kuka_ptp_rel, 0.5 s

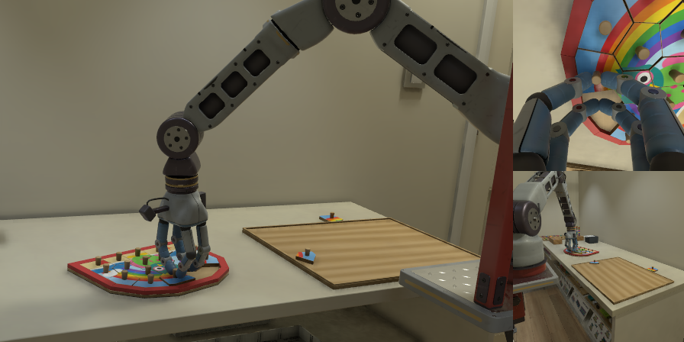R joints -53 52 87 -5 46 40, 658 485 35, 1 -10 -100, 96 29 -2, 6, tips 18 -13 146, 18 9 145, -18 6 145, -18 -5 145. Torso joints 429. Camera -451 1001 478, 84 -50 -20, -49 -87 9

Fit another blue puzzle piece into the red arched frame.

PTP_REL {A1 -0.03, A2 0.19, A3 -0.02, A4 -0.01, A5 -0.17, A6 0.05}
GRIP(0.0)
SET_thumb({thumb_x 0.0, thumb_y -2.1, thumb_z 0.8})
SET_index({index_x 0.0, index_y 4.2, index_z 2.4})
SET_middle({middle_x 0.0, middle_y 3.0, middle_z 2.0})
SET_ring({ring_x 0.0, ring_y -2.8, ring_z 1.7})
